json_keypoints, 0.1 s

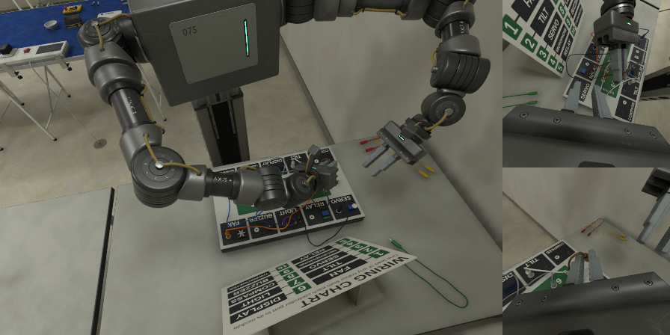R 424 214 185, -39 82 -42, 73 55 39, 11. L 503 283 229, 4 -66 -75, -100 -6 0, 22. Base. Camera 774 -129 831, -55 15 -82, 36 93 -6
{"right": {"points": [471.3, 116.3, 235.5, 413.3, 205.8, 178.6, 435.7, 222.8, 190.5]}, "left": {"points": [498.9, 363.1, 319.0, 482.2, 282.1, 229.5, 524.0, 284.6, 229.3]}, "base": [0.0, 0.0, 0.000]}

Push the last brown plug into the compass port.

{"right": {"points": [455.0, 135.2, 245.9, 390.5, 207.9, 174.8, 404.5, 221.6, 179.0]}, "left": {"points": [508.8, 356.3, 320.8, 513.0, 284.0, 222.9, 552.4, 298.4, 223.0]}, "base": [0.1, 0.0, 0.000]}
